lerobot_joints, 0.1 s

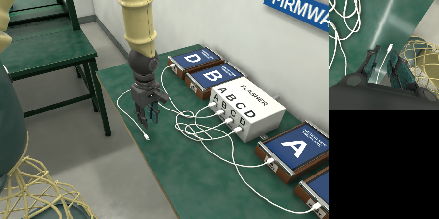R joints 137 -6 6 133 1 -4 100, 516 -161 897, 0 -1 -100, -100 4 0, 27. Torso joints 704. Base. Camera 158 -675 1503, 48 57 -67, 76 -65 0
{"j1.pos": 136.9, "j2.pos": -5.8, "j3.pos": 5.5, "j4.pos": 133.0, "j5.pos": 0.9, "j6.pos": -3.6, "j7.pos": 99.5, "grip.pos": 24, "t1.pos": 704.3, "forward.pos": 0.0, "left.pos": 0.0, "turn_left.pos": 0.0}

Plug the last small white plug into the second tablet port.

{"j1.pos": 134.0, "j2.pos": -6.4, "j3.pos": 6.1, "j4.pos": 133.6, "j5.pos": 4.6, "j6.pos": -0.2, "j7.pos": 102.7, "grip.pos": 24, "t1.pos": 704.4, "forward.pos": 0.0, "left.pos": 0.0, "turn_left.pos": 0.0}
